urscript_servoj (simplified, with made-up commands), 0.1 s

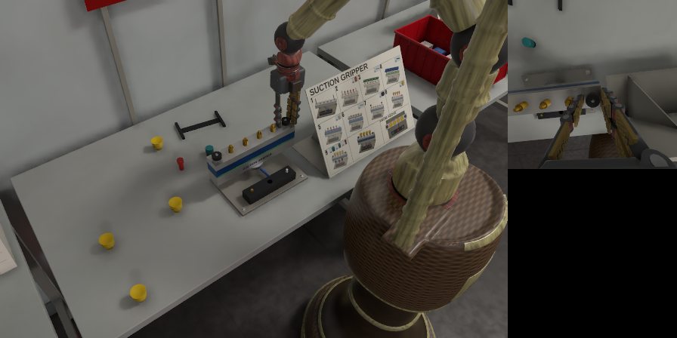R joints -7 -1 36 107 0 38 -161, 477 54 169, 0 -1 -100, -20 -98 1, 36. Torso joints 284. Base. Camera -195 831 1018, 50 -48 -72, -70 -72 -1
servoj([-0.1205, -0.0152, 0.6253, 1.8693, -0.0085, 0.6586, -2.8095])
rq_move(185)
set_torso([0.284])
set_base([0.000, 0.000, 0.0000])

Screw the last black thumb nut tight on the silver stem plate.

servoj([-0.1207, -0.0139, 0.6242, 1.8673, -0.0089, 0.6606, -2.8781])
